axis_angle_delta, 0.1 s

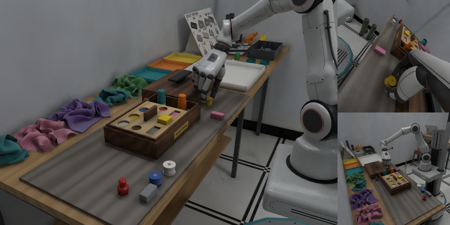R 490 -212 42, 10 -2 -99, 24 97 0, 27, tips 21 33 176, 22 100 178, 9 62 105, -14 57 93, -31 56 84. Camera 150 904 536, 38 -81 -44, -90 -43 1

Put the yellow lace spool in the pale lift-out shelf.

position: 0.0 -0.1 -0.1; gripper: 2.5; thumb: 0.1 0.2 0.0; index: 0.0 -0.2 0.0; middle: 0.0 0.0 0.0; ring: 0.0 0.0 0.1; little: 0.1 0.0 0.0
